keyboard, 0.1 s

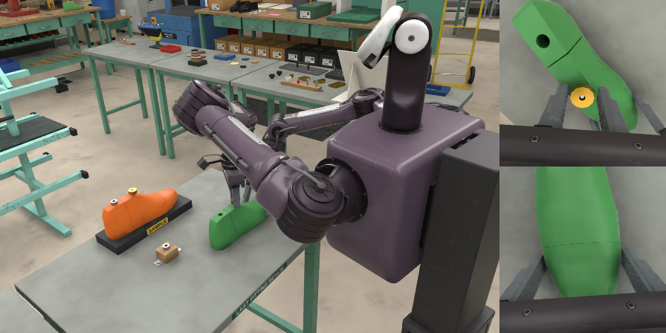R -13 797 1162, -30 86 -40, -80 0 60, 88. L -76 706 1073, 0 100 0, -22 0 97, 33. Base. Camera 820, -2 48 88, 100 5 0

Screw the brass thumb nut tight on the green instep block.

R> x4 L> a1 q13
